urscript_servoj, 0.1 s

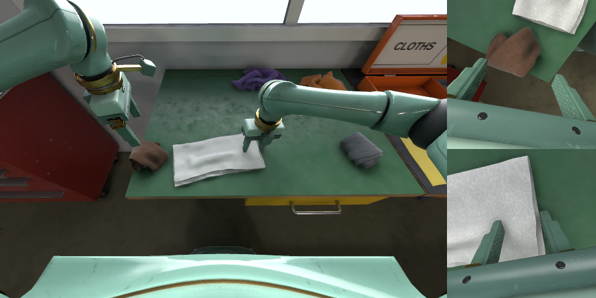R joints 86 33 -92 103 106 -92 88, 472 -102 818, -2 12 -99, 18 -98 -12, 50. L joints 93 53 -73 120 136 -127 36, 439 225 966, 0 0 -100, -97 -25 0, 90. Torso joints 259. Base. Head 0 57. Camera 169 0 1280, 54 0 -84, 0 -100 0
servoj([1.5030, 0.5786, -1.6002, 1.7984, 1.8559, -1.6067, 1.5276]) # right
rq_move(139) # right
servoj([1.6273, 0.9167, -1.2812, 2.0870, 2.3767, -2.2132, 0.6325]) # left
rq_move(47) # left
set_torso([0.259])
set_base([0.000, 0.000, 0.0000])
set_head([0.0009, 0.9990])

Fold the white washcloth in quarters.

servoj([1.4957, 0.5757, -1.6009, 1.7888, 1.8492, -1.6015, 1.5195]) # right
rq_move(146) # right
servoj([1.6266, 0.9149, -1.2813, 2.0834, 2.3762, -2.2136, 0.6308]) # left
set_base([0.000, 0.000, 0.0001])
set_head([0.0037, 0.9974])
